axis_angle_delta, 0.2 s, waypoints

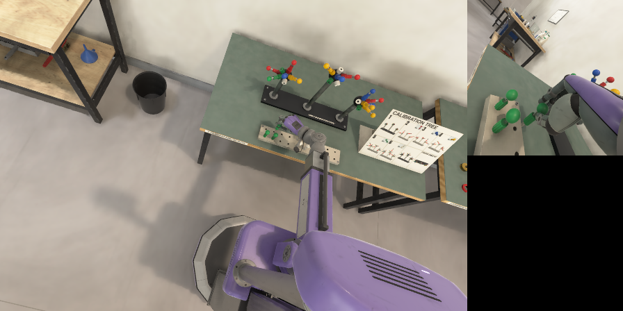R 678 161 830, 32 30 -90, 40 82 42, 16, tips 15 32 122, 24 63 123, 5 62 123, -8 28 65, -17 31 56. Base. Camera -45 424 1960, 38 -7 -92, 31 -93 20

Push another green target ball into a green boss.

position: 0.3 0.1 3.3; rotation: 0.72 -0.68 -0.14 0.1; gripper: 0.1; thumb: 0.4 3.1 -1.6; index: -0.3 -1.8 -0.5; middle: 0.0 -1.6 -0.8; ring: 0.0 0.0 -0.1; little: 0.0 0.0 0.1
base: 0.0 0.0 0.0
